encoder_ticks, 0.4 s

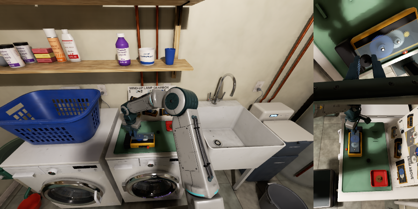R joints -1 45 39 91 -32 57 -104, 561 254 95, 0 0 -100, -43 -90 0, 24. Torso joints 536. Base. Camera 11 142 715, 82 -7 -57, -9 -100 0
2037,2558,2494,3078,1682,2691,863,24,536,0,0,2048

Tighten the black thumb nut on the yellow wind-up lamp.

1942,2516,2342,3077,1812,2655,1416,14,535,0,0,2048
